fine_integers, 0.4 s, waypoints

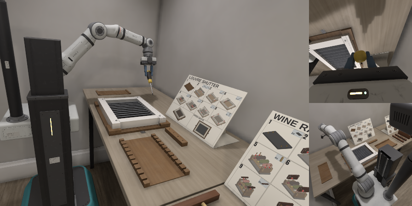R 77 -627 216, -34 3 -94, -12 -99 1, 32. Base. Camera -1104 -59 445, 83 -45 -32, -45 -89 9
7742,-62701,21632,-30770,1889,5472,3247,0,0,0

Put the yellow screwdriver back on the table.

7060,-67985,12241,-28509,1138,12287,42,10,-1,0
